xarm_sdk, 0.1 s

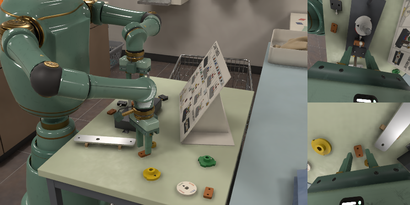R 516 -255 31, 0 0 -100, -77 64 0, 40. L 410 -37 142, 0 0 -100, 100 -6 0, 40. Base. Camera 814 -1149 662, -26 86 -44, 96 29 0
right.set_servo_cartesian([515.6, -255.0, 31.2, 180.0, 0.0, -129.8])
right.set_gripper_position(308)
left.set_servo_cartesian([410.4, -36.9, 142.0, 179.9, 0.2, 86.5])
left.set_gripper_position(305)
base.move(0.0, 0.0, 0.0)

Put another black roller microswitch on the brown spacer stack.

right.set_servo_cartesian([515.4, -255.0, 31.3, 180.0, 0.0, -129.8])
left.set_servo_cartesian([409.8, -37.0, 135.3, 180.1, 0.3, 86.5])
left.set_gripper_position(220)
